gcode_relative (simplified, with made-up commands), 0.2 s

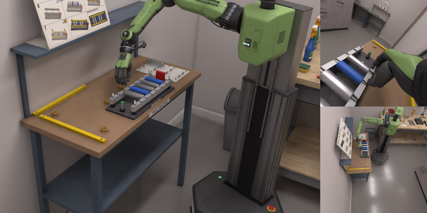R 444 -472 96, 0 14 -99, 89 45 7, 33, tips 15 23 124, 21 71 126, 4 71 125, -13 71 121. Base. Camera 1614 892 964, -63 -60 -49, -71 70 5

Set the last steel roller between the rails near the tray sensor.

G91 G1 X-27.4 Y-36.1 Z-10.7 A0.3 B-2.2 C2.0 S33.7
